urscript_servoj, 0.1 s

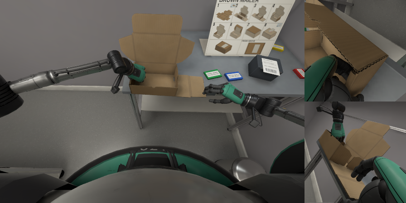R joints -7 75 -27 95 -3 44 53, 398 -284 29, 36 54 -76, 42 63 65, 46, tips 15 16 125, 24 78 126, 6 78 126, -10 40 66, -21 39 60. L joints 64 42 -84 101 49 -52 -44, 520 97 32, 60 31 -74, 4 91 41, 16, tips 12 -25 123, 24 -57 125, 6 -54 124, -10 -41 62, -22 -40 56. Torso joints 324. Base. Head 0 57. Camera 88 -1 514, 50 0 -87, 0 -100 0
servoj([-0.1251, 1.3084, -0.4733, 1.6525, -0.0449, 0.7706, 0.9273]) # right
rq_move(132) # right
set_thumb([0.015, 0.016, 0.125]) # right
set_index([0.024, 0.078, 0.126]) # right
set_middle([0.006, 0.078, 0.126]) # right
set_ring([-0.010, 0.040, 0.066]) # right
set_little([-0.021, 0.039, 0.060]) # right
servoj([1.1238, 0.7289, -1.4623, 1.7620, 0.8525, -0.9134, -0.7757]) # left
rq_move(213) # left
set_thumb([0.012, -0.025, 0.123]) # left
set_index([0.024, -0.057, 0.125]) # left
set_middle([0.006, -0.054, 0.124]) # left
set_ring([-0.010, -0.041, 0.062]) # left
set_little([-0.022, -0.040, 0.056]) # left
set_torso([0.324])
set_base([0.000, 0.000, 0.0000])
set_head([0.0013, 0.9986])

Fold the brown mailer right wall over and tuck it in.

servoj([-0.0909, 1.2606, -0.5024, 1.6088, -0.0832, 0.7845, 0.9340]) # right
rq_move(131) # right
servoj([1.1011, 0.7279, -1.4737, 1.7553, 0.7935, -0.8863, -0.7485]) # left
rq_move(253) # left
set_thumb([0.016, -0.030, 0.123]) # left
set_index([0.023, -0.054, 0.125]) # left
set_little([-0.021, -0.040, 0.056]) # left
set_base([0.000, 0.000, -0.0002])
